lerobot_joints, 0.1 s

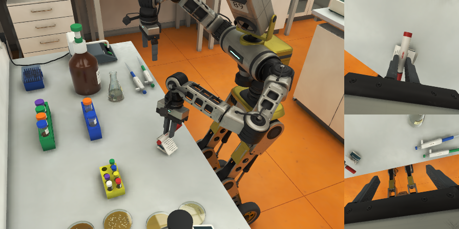R joints 132 21 -110 75 -51 98 -130, 458 -100 275, 0 0 -100, 0 -100 0, 110. L joints 84 41 -73 99 77 -103 85, 488 199 91, 16 9 -98, 50 -86 0, 16. Torso joints 392. Camera 796 966 871, -29 -71 -64, -93 37 2
{"right_j1.pos": 132.5, "right_j2.pos": 20.5, "right_j3.pos": -109.9, "right_j4.pos": 75.3, "right_j5.pos": -51.3, "right_j6.pos": 97.6, "right_j7.pos": -129.7, "right_grip.pos": 100, "left_j1.pos": 84.2, "left_j2.pos": 41.3, "left_j3.pos": -72.7, "left_j4.pos": 99.3, "left_j5.pos": 76.8, "left_j6.pos": -103.0, "left_j7.pos": 84.8, "left_grip.pos": 14, "t1.pos": 391.7}

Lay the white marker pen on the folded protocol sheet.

{"right_j1.pos": 132.5, "right_j2.pos": 20.5, "right_j3.pos": -109.9, "right_j4.pos": 75.4, "right_j5.pos": -51.3, "right_j6.pos": 97.6, "right_j7.pos": -129.7, "right_grip.pos": 100, "left_j1.pos": 83.9, "left_j2.pos": 42.0, "left_j3.pos": -72.5, "left_j4.pos": 100.6, "left_j5.pos": 77.1, "left_j6.pos": -103.1, "left_j7.pos": 84.6, "left_grip.pos": 10, "t1.pos": 391.7}
